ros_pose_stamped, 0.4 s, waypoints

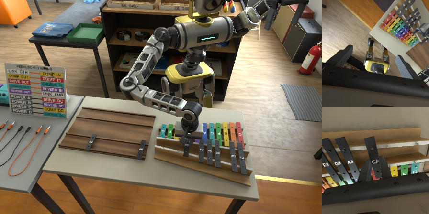R 474 -254 86, 0 0 -100, -46 -89 0, 21. L 385 122 537, 0 0 -100, 0 -100 0, 110. Base. Camera 944 -542 852, -67 24 -70, 34 94 0
right_pose: {position: {x: 0.4735, y: -0.2540, z: 0.0864}, orientation: {x: 0.971, y: -0.238, z: 0.002, w: 0.001}}
right_gripper: {position: 0.0213}
left_pose: {position: {x: 0.3845, y: 0.1216, z: 0.5371}, orientation: {x: 1.000, y: 0.001, z: 0.000, w: 0.000}}
left_gripper: {position: 0.1100}
base: {forward: 0.0000, left: 0.0000, turn_left: 0.000}

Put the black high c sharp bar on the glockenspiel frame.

right_pose: {position: {x: 0.4734, y: -0.2543, z: 0.0779}, orientation: {x: 0.970, y: -0.242, z: 0.002, w: 0.001}}
right_gripper: {position: 0.0004}
base: {forward: 0.0000, left: 0.0000, turn_left: -0.001}
